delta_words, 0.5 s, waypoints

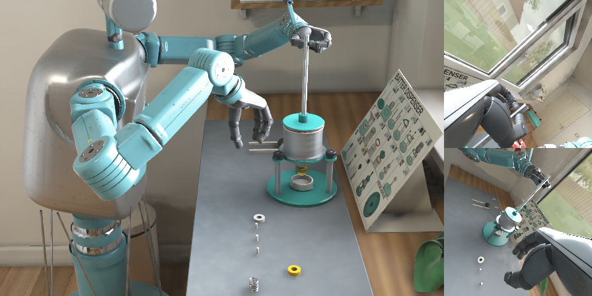R 41 592 1228, 0 100 0, 79 0 62, 37, tips 15 21 124, 23 73 126, 7 73 125. L 185 452 1440, -45 -3 -89, -89 -4 45, 1, tips 17 -34 106, 19 -56 108, 7 -45 63. Base. Camera 865, -1 45 89, 100 3 0

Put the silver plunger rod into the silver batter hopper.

R right 0t500500500i500500500m500500500 L right 1 down 94 away 2 close 1t501497498i501504498m500500500 B500500500
